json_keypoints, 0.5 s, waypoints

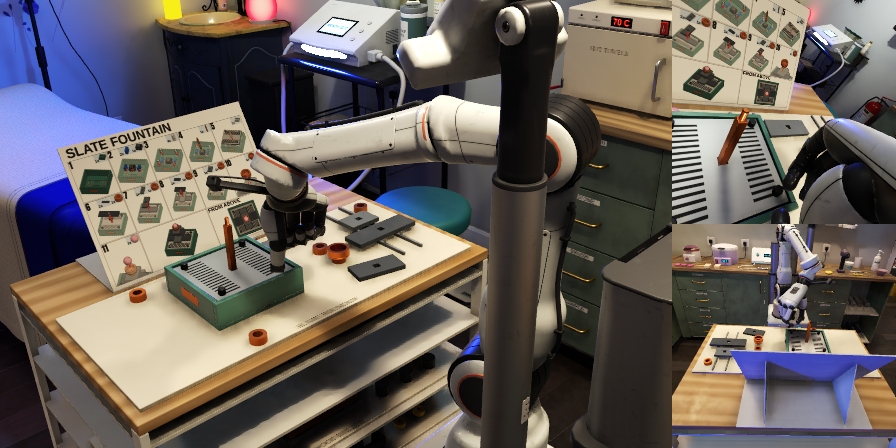R 534 20 88, 8 5 -100, 69 -73 2, 11, tips 24 43 155, 25 90 156, 9 62 105, -14 57 94, -30 55 85. Base. Camera -447 727 740, 68 -59 -43, -67 -74 -5
{"arm": {"points": [524.7, 14.1, 207.8, 523.7, 31.7, 88.1, 545.2, 9.0, 88.6], "thumb": [24.0, 43.0, 154.9], "index": [24.7, 89.5, 156.3], "middle": [9.3, 61.5, 104.7], "ring": [-14.1, 57.1, 94.1], "little": [-30.2, 55.4, 84.5]}, "base": [0.0, 0.0, 0.000]}

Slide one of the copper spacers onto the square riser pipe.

{"arm": {"points": [590.2, -156.5, 169.8, 598.0, -126.7, 52.8, 620.1, -148.7, 52.8], "thumb": [23.9, 43.1, 154.9], "index": [24.6, 88.9, 156.2], "middle": [9.2, 61.7, 104.6], "ring": [-14.2, 57.2, 94.1], "little": [-29.7, 55.5, 84.2]}}
